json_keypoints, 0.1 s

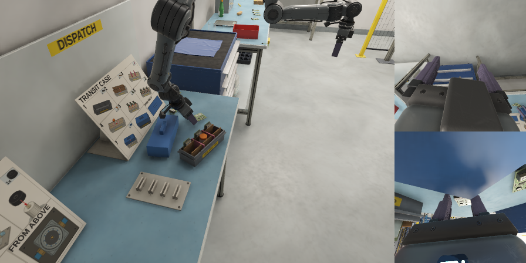R -35 -333 22, 21 46 -87, -91 41 0, 44. L 461 363 211, 0 0 -100, 0 -100 0, 94. Base. Camera 461 -1116 708, -39 66 -64, 86 50 -1
{"right": {"points": [-59.7, -387.7, 125.7, -5.7, -346.3, 21.8, -63.8, -319.8, 21.8]}, "left": {"points": [461.0, 362.9, 331.0, 461.0, 305.9, 211.0, 461.0, 419.9, 211.0]}, "base": [0.0, 0.0, 0.000]}

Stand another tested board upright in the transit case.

{"right": {"points": [-59.9, -387.3, 122.8, -7.7, -345.1, 19.0, -62.2, -320.2, 19.0]}, "left": {"points": [461.0, 363.0, 331.1, 461.0, 306.0, 211.1, 461.0, 420.0, 211.1]}, "base": [0.2, 0.0, 0.000]}
